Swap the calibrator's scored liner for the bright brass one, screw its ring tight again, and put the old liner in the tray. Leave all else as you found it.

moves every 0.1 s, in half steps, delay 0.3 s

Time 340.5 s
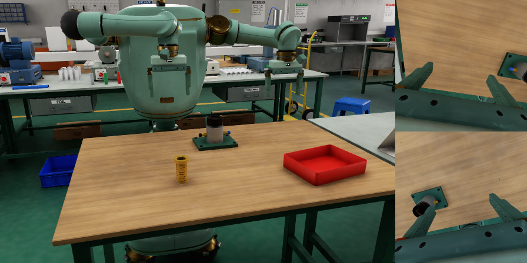C519 R476563509500600500402500481110e403505512 L579571541501600500402501480110e598524610

hold
B498502502
B492508508
B484516515
R504496507 L504500507 B477522520
B474525523
B475525523
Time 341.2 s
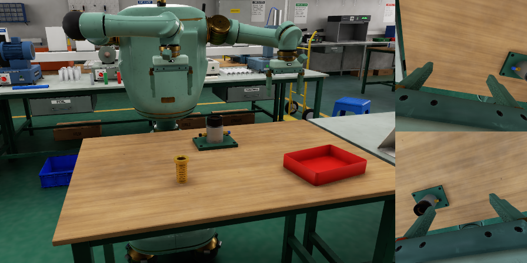C519 R478563511501600500402501480110e405505513 L582571545501600500402501479110e600524613

B479521520
B486514513
B493506506
hold
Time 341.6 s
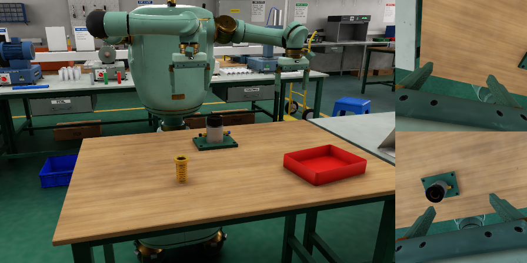C519 R494562526500600500404500474110e420505522 L594571566500600500404500473110e607524634

hold
hold
hold
hold
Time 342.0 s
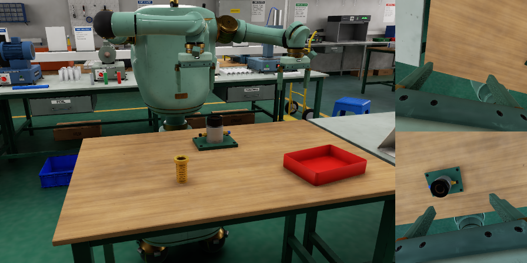C519 R497563529500600500404500472110e425505526 L597571571501600500404501471110e609524642

hold
R500502500500518500480
R504504500500538500500
R507508500500566500500
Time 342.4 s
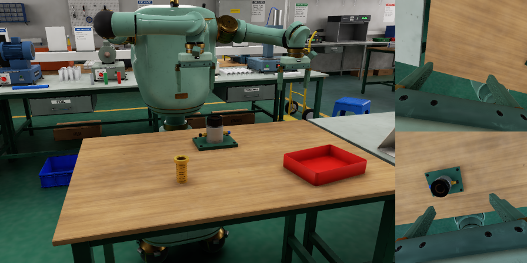C519 R497562529500600500404500472110e425505526 L597571571501600500404500471110e609524642

R510512501500590500500
R511514503500606500500
R511516503500610500500e512540500
R513514502500610500500e513542502
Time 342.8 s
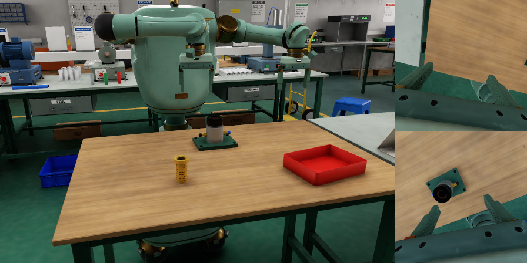C519 R498564529500600500400500507090e425507525 L597571571501600500404500471110e609524642

R512514500500610500500e514538504
R513514502497610499500e514534504
R512516505497610499500e515538505
R512514505500610500500e515538505
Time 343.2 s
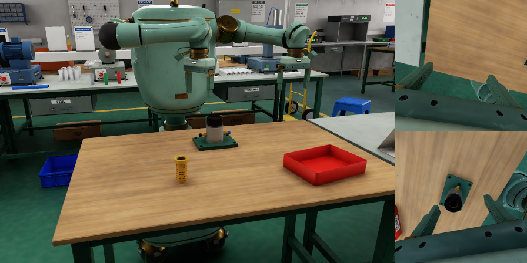C519 R500567529500600500435500576090e428514526 L597571571501600500404500471110e609524642

R513512502500610500500e514536508
R513514502500610500500e514528508
R512512500500610500500e513516506
R512512500500610500500e511510503
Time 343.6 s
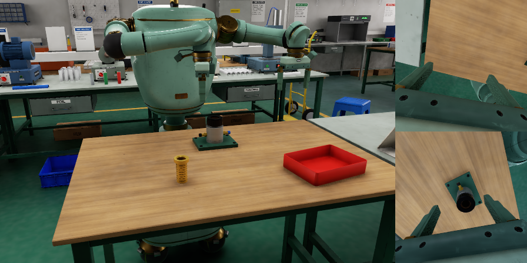C519 R503570530500600500499500600090e431521527 L597571571501600500404500471110e609524642

R512514500500610500500e511506503
R514514501498610501500e512504505
R513512502498610501500e512504505
R513514502500610500500e512508505
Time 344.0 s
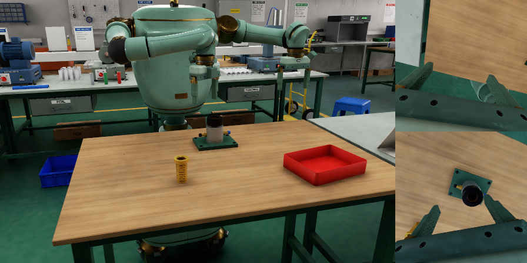C519 R505573530500600500571500570090e434526528 L597571571501600500404500471110e609524642

R512514500500608500500e511506503
R512514500500610500500e512504505
R513512502500612500500e512504505
R514512504499610498500e512506505
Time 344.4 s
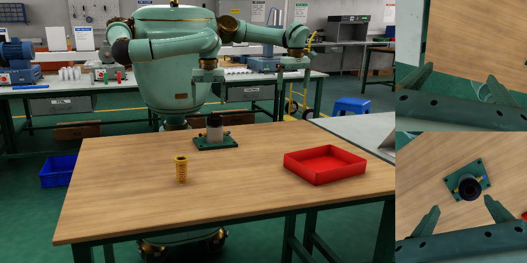C519 R509576530499600501599501488090e436527529 L597571571501600500404500471110e609524642

R511514503498608501500e512506505
R510514501500608500500e511512507
R510512501500604500500e510510506
R510508501500580500500e509508504
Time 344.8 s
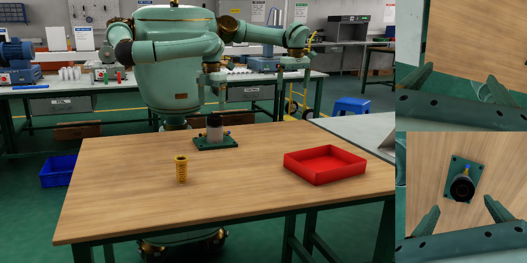C519 R512579530500600500561500421090e439528530 L597571571501600500404500471110e609524642

R507506500500554500500e506508503
R503502498500528500500
R500500500
hold
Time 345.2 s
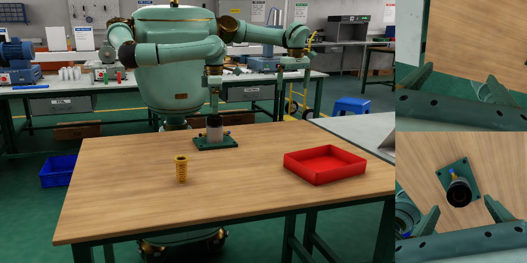C519 R514581530500600501504501400090e441530531 L597571571501600500404500471110e609524642

hold
hold
hold
hold
R499498503
